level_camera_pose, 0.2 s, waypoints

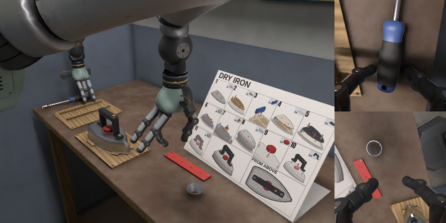R 17 370 619, 0 100 0, -91 0 -42, 36, tips 0 -28 145, 23 102 130, 0 26 146, -23 102 129. L -424 530 1307, 5 100 -7, -56 9 82, 42, tips 0 31 145, 23 -90 138, 0 -29 147, -23 -92 138. Base. Camera 550, 0 43 90, 100 1 0
R504593405500600500409500458036t500500500i500500500m500500500r500500500 L394632577505600493444509582042t500500500i500500500m500500500r500500500 B500500500

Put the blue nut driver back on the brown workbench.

Rt500499500i500501500r500501499 L394632577505600493444509582049t500504500i500489492m500497500r500493494
